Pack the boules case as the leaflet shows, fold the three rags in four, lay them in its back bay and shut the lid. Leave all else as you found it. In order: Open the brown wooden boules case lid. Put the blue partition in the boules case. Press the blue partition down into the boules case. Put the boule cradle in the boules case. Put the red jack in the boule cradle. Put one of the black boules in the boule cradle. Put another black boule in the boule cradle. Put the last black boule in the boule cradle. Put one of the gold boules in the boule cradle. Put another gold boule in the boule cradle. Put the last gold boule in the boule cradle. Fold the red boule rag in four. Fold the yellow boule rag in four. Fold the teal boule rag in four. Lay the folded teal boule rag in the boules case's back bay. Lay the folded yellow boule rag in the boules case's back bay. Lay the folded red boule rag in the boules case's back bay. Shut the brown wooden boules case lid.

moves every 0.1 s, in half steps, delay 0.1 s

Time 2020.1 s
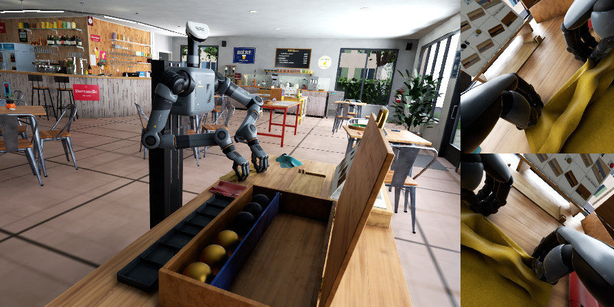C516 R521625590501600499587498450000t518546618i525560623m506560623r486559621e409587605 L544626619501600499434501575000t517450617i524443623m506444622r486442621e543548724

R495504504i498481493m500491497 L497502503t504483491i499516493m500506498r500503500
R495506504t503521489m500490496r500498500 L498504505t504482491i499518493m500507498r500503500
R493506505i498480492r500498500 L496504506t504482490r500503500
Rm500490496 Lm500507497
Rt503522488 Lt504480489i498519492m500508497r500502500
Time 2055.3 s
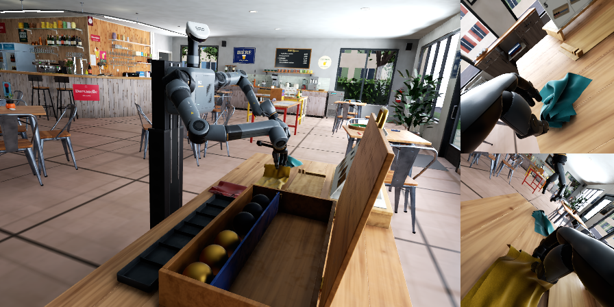C516 R567612601508598516537482591000t517542621i524557624m506559624r487553621e469566564 L584598690501600500409501541040t516481624i526425625m506425624r485425621e518509770

R483494464509502497500
R483500464508500497500
R485504463
R485512465499500503500
R486518467
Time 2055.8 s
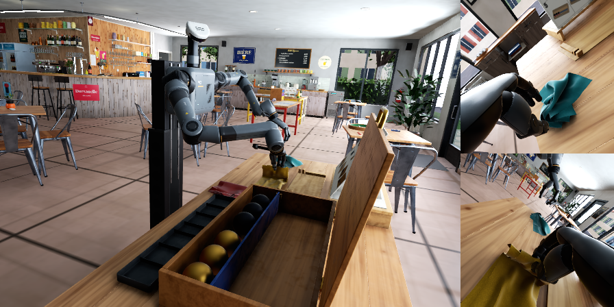C516 R563612592511597522537475590000t517543621i524557624m506559624r487553621e464567561 L584597690501600500409501541040t516481624i526425625m506425624r485425621e518509770

R486520467496500501500
R487518469496500501500
R486518473492500503500
R488520479489500504500
R490520484489500504500
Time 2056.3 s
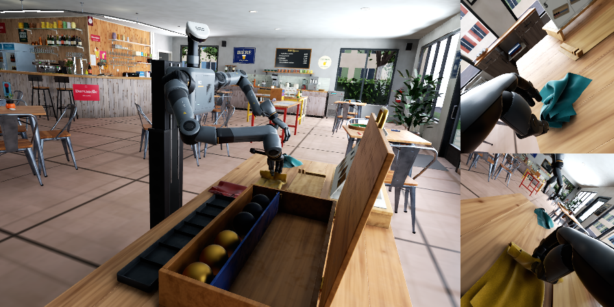C516 R559617583509598517538481591000t517542621i524557624m506559624r487553621e462566559 L584597690501600500409501541040t516481624i526425625m506425624r485425621e518509770

R493520486489500504500
R496518489489500506500
R497514492491500505500
R499508496494500502500
R497504497496500499500
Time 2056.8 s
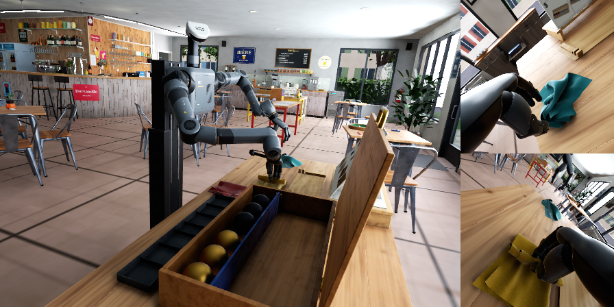C516 R558622580504600509538490592000t517542621i524557624m506559624r487553621e463566559 L584598690501600500409501541040t516481624i526425625m506425624r485425621e518509770

R497502499
R500502500498500501500
hold
R500500500
hold
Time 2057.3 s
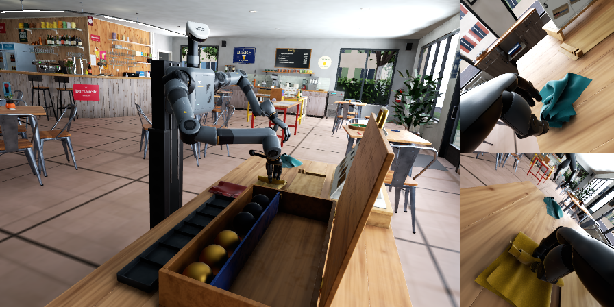C516 R558622580504600507538492592000t517542621i524557624m506559624r487553621e463566559 L584598690501600500409501541040t516481624i526425625m506425624r485425621e518509770

R497500499498500501500t503520491i499485494m500491497r500501500
R496500495496502501500t501504499i500495498m500498499r499506500
R498502494494502502500t500490502i500504500m500503500r499508500
R498502494494502502500m500502500
R498502494494502502500t500484502i501509501m500508500r499509500
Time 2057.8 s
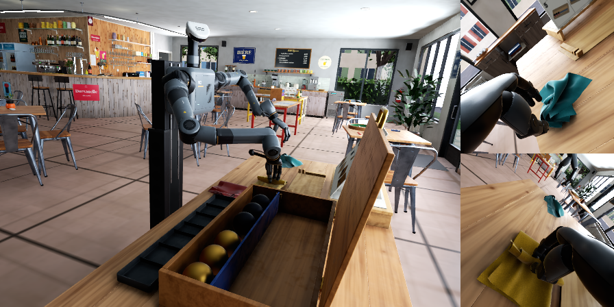C516 R557622579503600504539495592005t517538622i525559624m506560624r486559621e462565558 L584597690501600500409501541040t516481624i526425625m506425624r485425621e518509770

R497502492495502504500t500491501m500506500
R500500487i500504500m500504500
R501500485498500501500r500501500
R501500480
R503500478
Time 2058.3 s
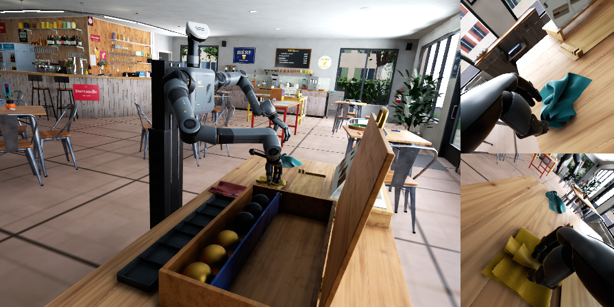C516 R557623576501600501540499592023t517527623i525566624m506566625r486566621e463564558 L584598690501600500409501541040t516481624i526425625m506425624r485425621e518509770

R500498477t500501500
R497498475
R495500474
R493500475
R492500477
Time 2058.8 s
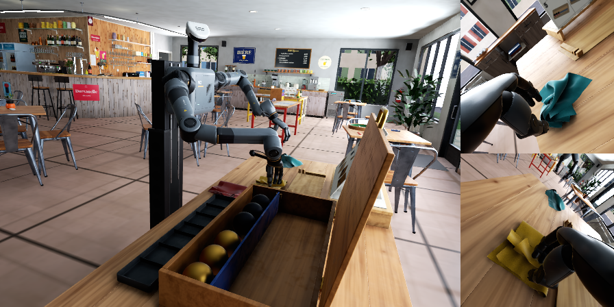C516 R556623569501600501540499592022t517528623i525566624m506566625r486566621e463563556 L584598690501600500409501541040t516481624i526425625m506425624r485425621e518509770

R492500477
R490500478
R489500476
R491500476
R492500477
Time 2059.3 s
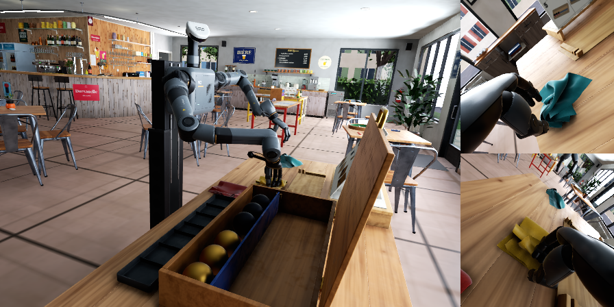C516 R554623563502600501540499592022t517528623i525566624m506566625r486566621e462562555 L584598690501600500409501541040t516481624i526425625m506425624r485425621e518509770

R492500477
R490498478
R491494482
R493490486
R495484491
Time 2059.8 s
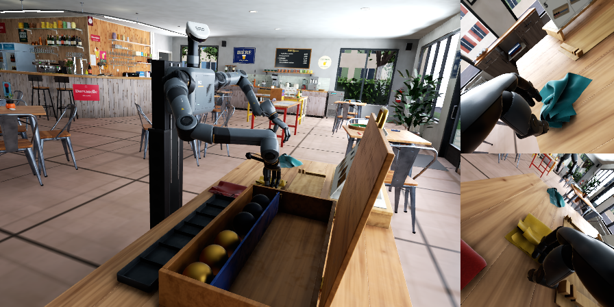C516 R552622557501600501540499592022t517528623i525566624m506566625r486566621e460561553 L584598690501600500409501541040t516481624i526425625m506425624r485425621e518509770

R494480494
R494478494e491488486
R494478496
R495476504500502500500
R495478508500504500500
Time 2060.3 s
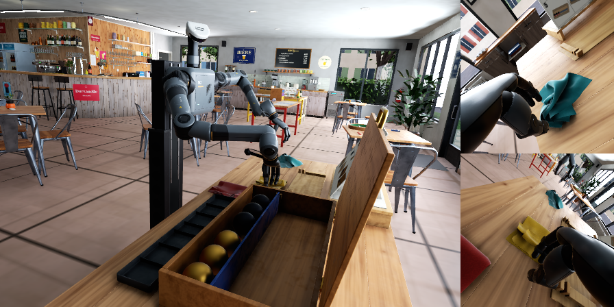C516 R550616556501600500540499592022t517528623i525566624m506566625r486566621e457559551 L584598690501600500409501541040t516481624i526425625m506425624r485425621e518509770

R497478514500506500500
R497480516500508500500
R497480516500508500500
R497478516500508500500
R497480516502508499500
